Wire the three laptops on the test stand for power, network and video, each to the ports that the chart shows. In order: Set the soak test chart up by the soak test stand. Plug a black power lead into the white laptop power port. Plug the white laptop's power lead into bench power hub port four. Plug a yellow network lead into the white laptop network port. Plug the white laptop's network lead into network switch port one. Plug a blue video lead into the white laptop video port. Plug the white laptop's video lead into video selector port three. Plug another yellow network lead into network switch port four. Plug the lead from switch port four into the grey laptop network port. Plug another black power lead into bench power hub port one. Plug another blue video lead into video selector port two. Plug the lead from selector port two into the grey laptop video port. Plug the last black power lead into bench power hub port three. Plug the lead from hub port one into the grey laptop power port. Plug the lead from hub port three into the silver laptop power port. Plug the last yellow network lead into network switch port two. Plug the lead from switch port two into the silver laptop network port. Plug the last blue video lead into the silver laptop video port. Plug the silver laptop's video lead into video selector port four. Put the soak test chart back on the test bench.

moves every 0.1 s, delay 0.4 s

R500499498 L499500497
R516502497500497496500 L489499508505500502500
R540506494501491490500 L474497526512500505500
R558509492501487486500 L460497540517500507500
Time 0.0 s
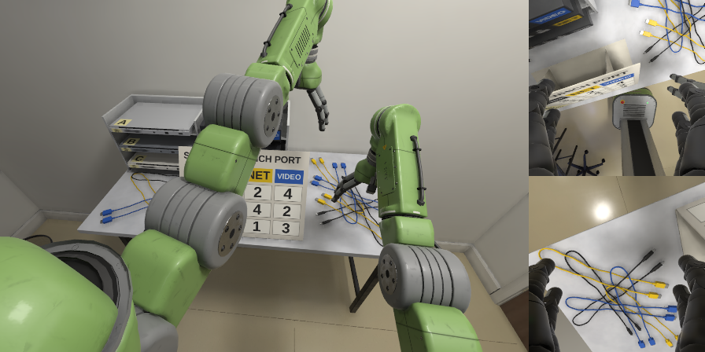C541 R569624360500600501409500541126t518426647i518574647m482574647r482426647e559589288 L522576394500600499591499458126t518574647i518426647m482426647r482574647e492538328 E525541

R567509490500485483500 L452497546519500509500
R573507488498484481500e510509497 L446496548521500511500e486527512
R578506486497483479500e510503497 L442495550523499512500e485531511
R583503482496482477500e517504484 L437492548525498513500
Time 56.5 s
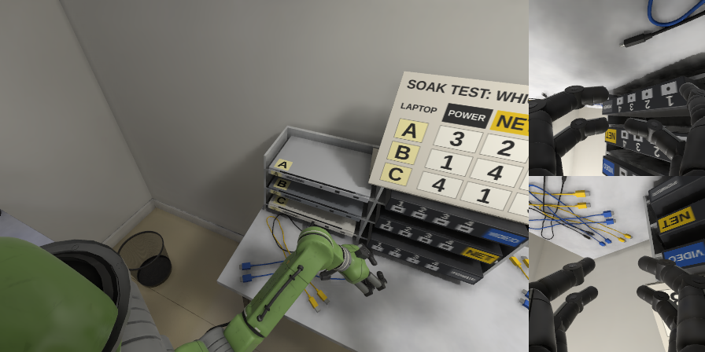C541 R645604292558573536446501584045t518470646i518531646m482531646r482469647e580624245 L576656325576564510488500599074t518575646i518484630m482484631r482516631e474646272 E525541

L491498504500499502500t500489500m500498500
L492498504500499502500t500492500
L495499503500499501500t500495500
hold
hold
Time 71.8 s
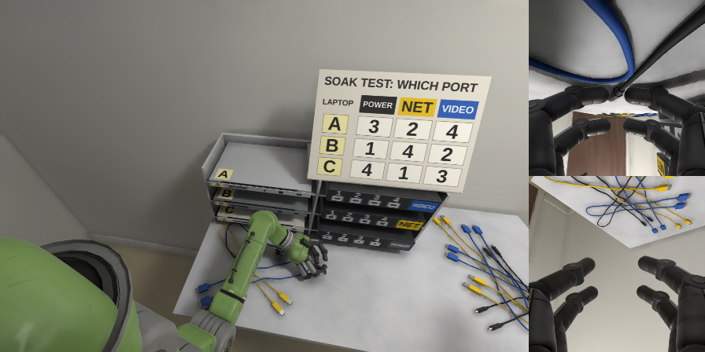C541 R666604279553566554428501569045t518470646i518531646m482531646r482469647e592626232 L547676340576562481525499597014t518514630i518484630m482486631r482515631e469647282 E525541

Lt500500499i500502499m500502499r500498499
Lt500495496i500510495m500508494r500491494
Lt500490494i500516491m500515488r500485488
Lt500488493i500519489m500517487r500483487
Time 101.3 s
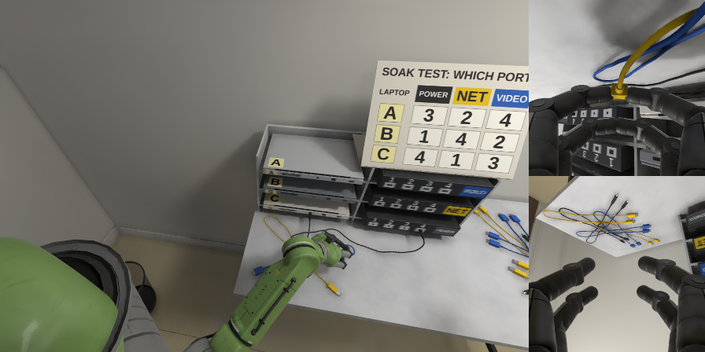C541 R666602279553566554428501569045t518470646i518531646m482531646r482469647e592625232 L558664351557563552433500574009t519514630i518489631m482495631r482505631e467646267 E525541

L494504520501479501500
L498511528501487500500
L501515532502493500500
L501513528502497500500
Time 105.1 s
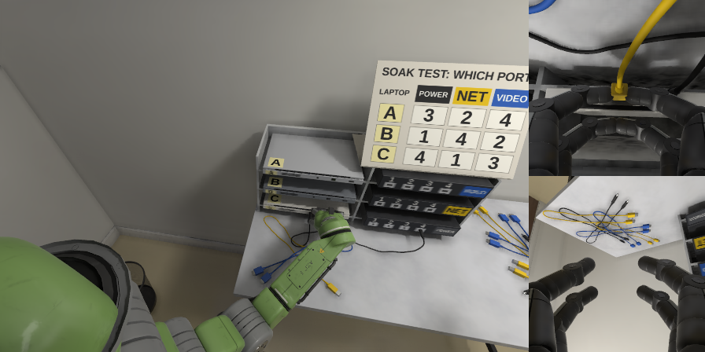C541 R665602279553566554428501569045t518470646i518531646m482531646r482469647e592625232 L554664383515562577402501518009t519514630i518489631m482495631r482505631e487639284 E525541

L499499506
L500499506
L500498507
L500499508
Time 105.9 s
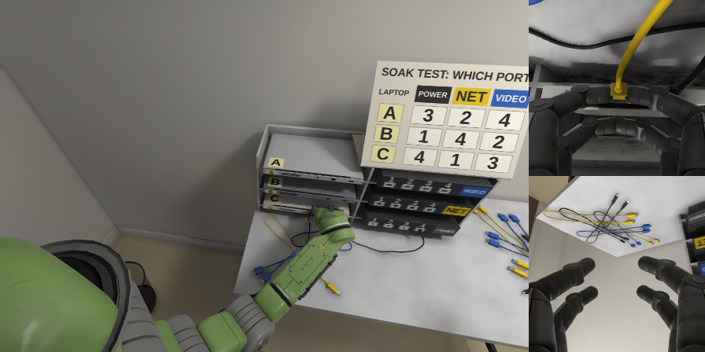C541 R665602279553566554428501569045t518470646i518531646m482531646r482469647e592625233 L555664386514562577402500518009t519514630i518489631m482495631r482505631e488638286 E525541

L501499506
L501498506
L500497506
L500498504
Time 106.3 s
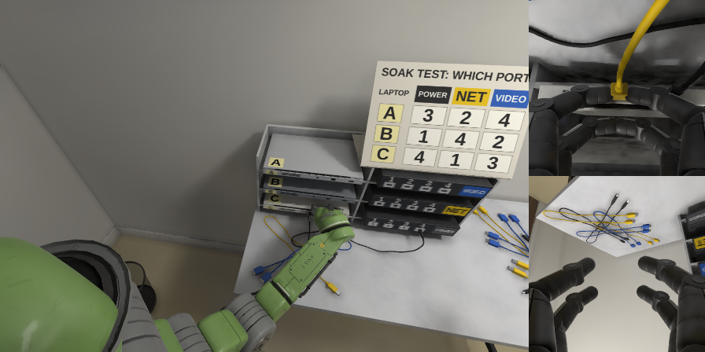C541 R666602279553566554428501569045t518470646i518531646m482531646r482469647e592625233 L555664387514562577402500518009t519514630i518489631m482495631r482505631e489638287 E525541

L499498501
hold
hold
hold
L500499501t499485491i500523484m500523483r500477483
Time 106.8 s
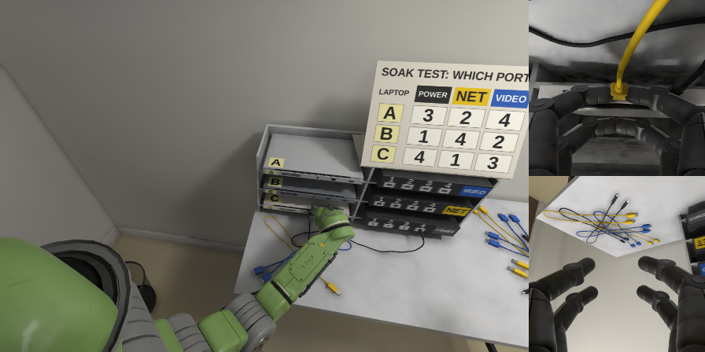C541 R666602279553566554428501569045t518470646i518531646m482531646r482469647e592625233 L555664387514562577402500518009t519514630i518489631m482495631r482505631e489638287 E525541

Lt500495497i500509496m500509495r500491495
L500499501t500501500i500500501m500501500r500499500
Lt500501500i500499500m500499500r500501500
L499499501t500502500i500498500m500499499r500501499
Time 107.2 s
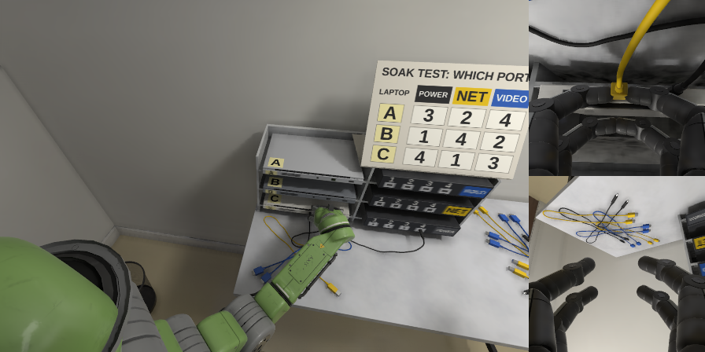C541 R665602279553566554428501569045t518470646i518531646m482531646r482469647e592625232 L555664386515562577402501518009t519514630i518489631m482495631r482505631e488638286 E525541

Lt500502500i500498500m500499499r500501499
Lt500503499i500496499m500498499r500502499
L499499498i500497500
L498499494t500499500i500499500m500495500r500505500
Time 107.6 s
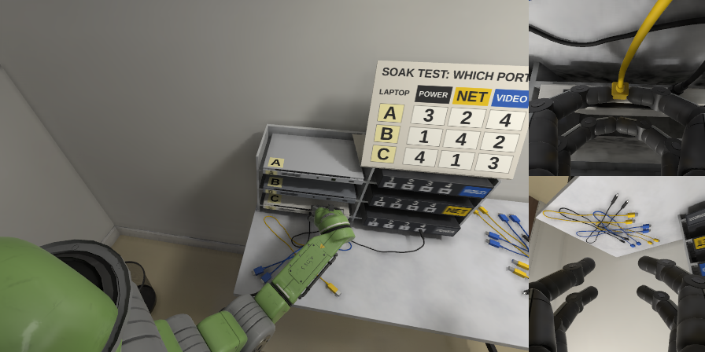C541 R665602279553566554428501569045t518470646i518531646m482531646r482469647e592625232 L555664386515562577402501518012t519516630i518488632m482493632r482506632e489638286 E525541

L497498490t500497501m500494500r500506500
L496495483t500496501
L494492476499500501500
L493485469497500501500t500498500
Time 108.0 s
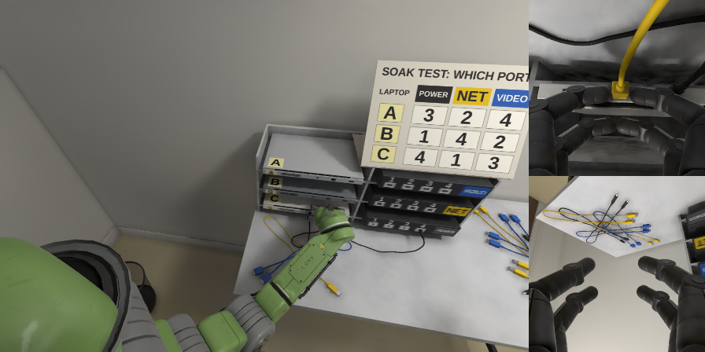C541 R665602279553566554428501569045t518470646i518531646m482531646r482469647e592625232 L555664386515562577402501518018t519519630i518485631m482492631r482508631e488638286 E525541

L492479465496500501500
L493480469496500501500
L494486477497499502500
L497492488
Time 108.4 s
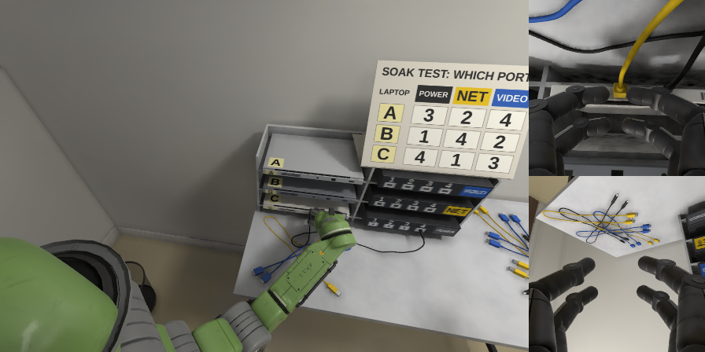C541 R665602279553566554428501569045t518470646i518531646m482531646r482469647e592625232 L554662379515562577402500518014t519516630i518485631m482486631r482514631e486639282 E525541

hold
Lm500500499
hold
L498499499500501500500t500502500i500498499m500497499r500503499
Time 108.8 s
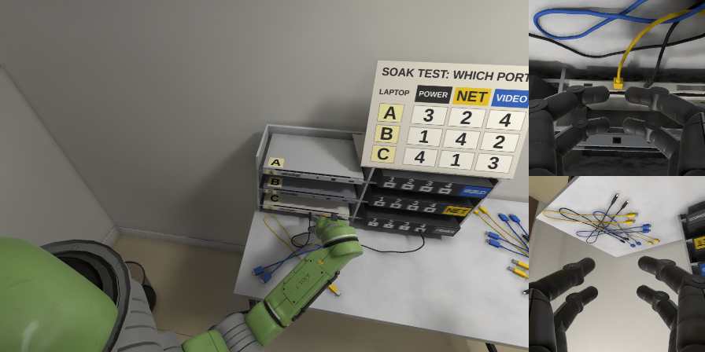C541 R665602279553566554428501569045t518470646i518531646m482531646r482469647e592625232 L551655368514566574402500518013t519515630i518485631m482486631r482514631e483640277 E525541

L498500496499504500500t500506500i500494499m500494500r500506499
L498501494499509500500r500506500
L498502490498516500500
L497503486497522501500
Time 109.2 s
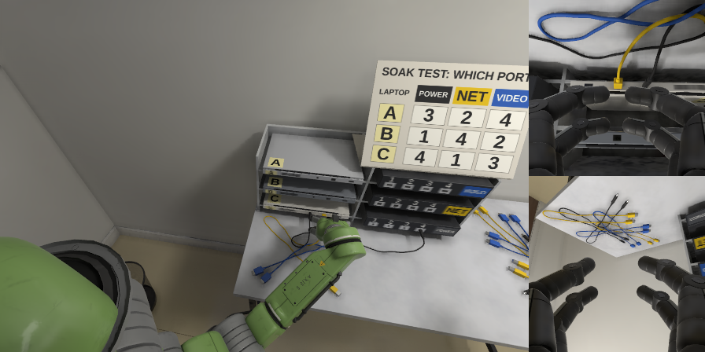C541 R665602279553566554428501569045t518470646i518531646m482531646r482469647e592625232 L551654366513567574402499518013t519515630i518485631m482486631r482514631e483640277 E525541

L496503483497527501500m500499500
L496503482496529501500
L497503481496529502500
L498503480497530503500
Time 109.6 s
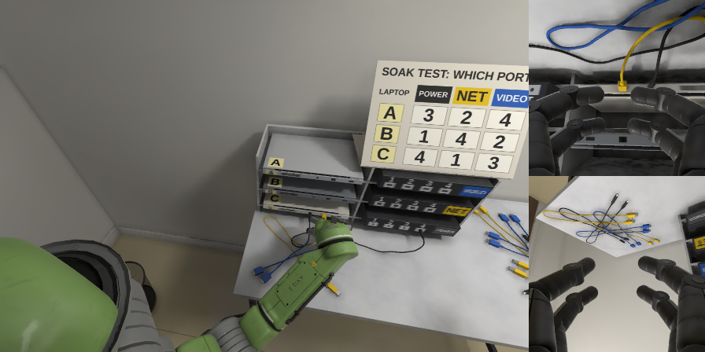C541 R665602279553566554428501569045t518470646i518531646m482531646r482469647e592625232 L551655363522568570405499531024t519520630i518480630m482480630r482520630e479641275 E525541

L497504480497530503500
L497503481497530503500
L497503480498530504500
L496503479498530504500
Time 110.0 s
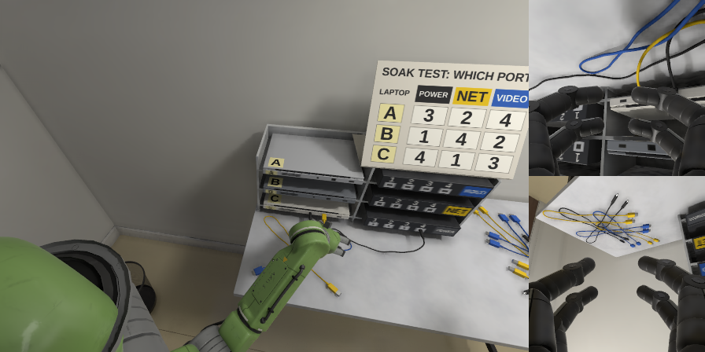C541 R665602279553566554428501569045t518470646i518531646m482531646r482469647e592625232 L552657356543572555422500562025t519521630i518479630m482479631r482520631e472643272 E525541

L495504479498530504500
L495503479499530504500
L495504479499530505500
L495505479499529505500
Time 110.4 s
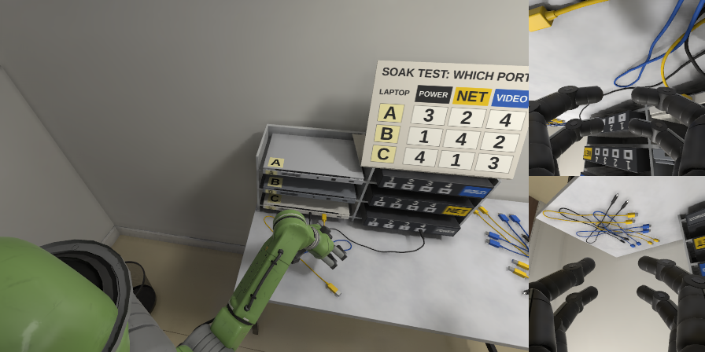C541 R666602279553566554428501569045t518470646i518531646m482531646r482469647e592625232 L552658347558575530455499589025t519521630i518479630m482479631r482520631e470642273 E525541

L494504480500528504500
L494503482501526504500
L495503486501519504500
L497502491500512503500
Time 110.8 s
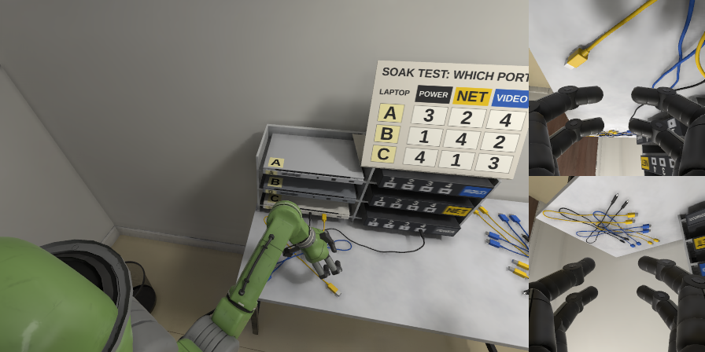C541 R666602279553566554428501569045t518470646i518531646m482531646r482469647e592625232 L550660335560580499503499600025t519521630i518479630m482479631r482521631e471640277 E525541

L498501496499506501500
L498499499500503500500
hold
hold
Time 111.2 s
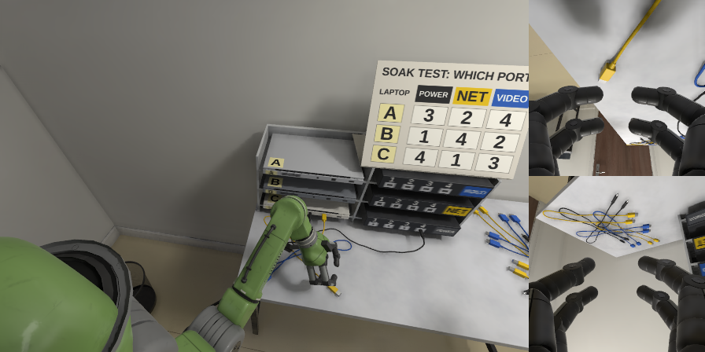C541 R665602279553566554428501569045t518470646i518531646m482531646r482469647e592625232 L548662327552583480538498592025t519521630i518479630m482479631r482520631e473638280 E525541

L501502498498502498500t500498500i500502500m500501500r500499500
L502505497497506495500t500497499i500503499m500503499r500497499
L503509496495510492500t500499500i500501500m500501500r500499500
L504512495494513490500
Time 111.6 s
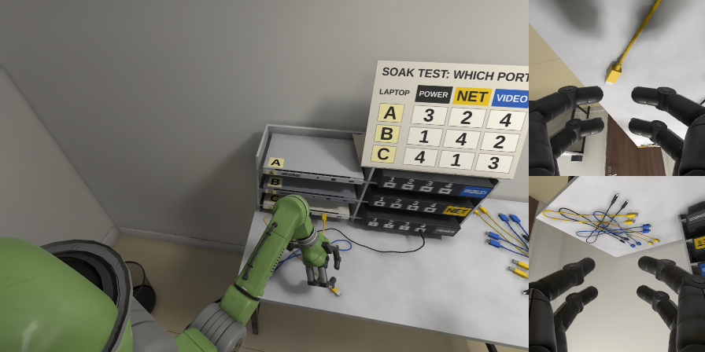C541 R665602279553566554428501569045t518470646i518531646m482531646r482469647e592625232 L548662325550583477544499590025t519521630i518479630m482479631r482521631e474637281 E525541

L506512495493515488500i500500501
L506512495492515489500
L505513495492513491500
L504512496493510492500
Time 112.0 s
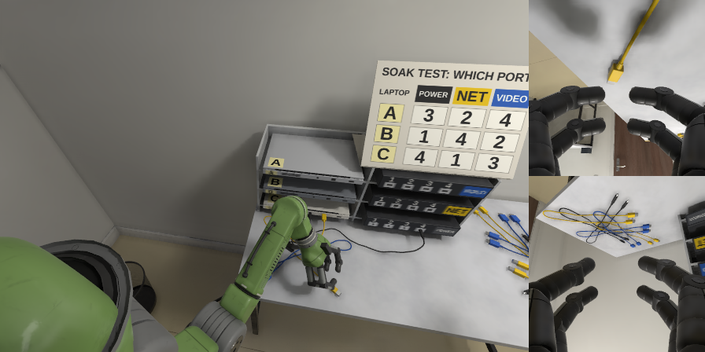C541 R665602279553566554428501569045t518470646i518531646m482531646r482469647e592625232 L549664324553579469551500586021t519519630i518481630m482481630r482519630e474637283 E525541

L502513497496506495500
L500513498
L499510498500501500500
L499506499500500500500
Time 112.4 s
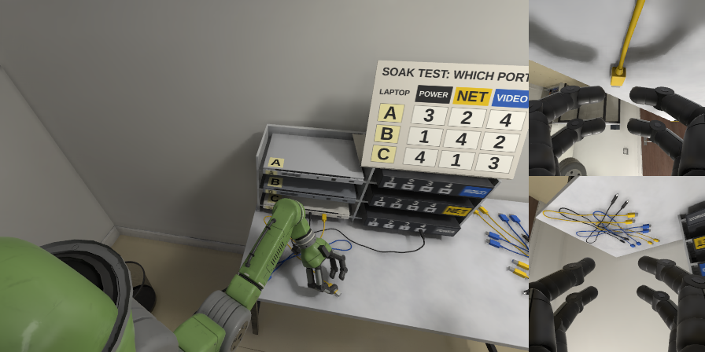C541 R665602279553566554428501569045t518470646i518531646m482531646r482469647e592625232 L552669322555567451567500574022t519519630i518481631m482481630r482519630e477637289 E525541

L499504499
hold
hold
L500504498t500498501i500502501m500503500r500497500
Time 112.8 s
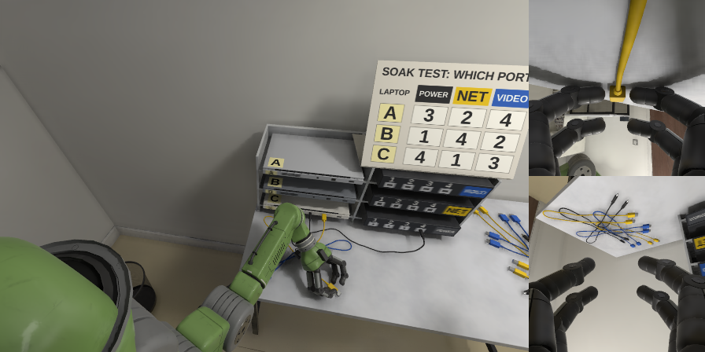C541 R665602279553566554428501569045t518470646i518531646m482531646r482469647e592625232 L553674320555561443572500569022t519519630i518481631m482481630r482519630e478637291 E525541

L501504497t500496501i500505501m500505500r500495500
hold
Lt500497501i500504501m500505500r500495500
Lt500498501i500504501m500505500r500495500
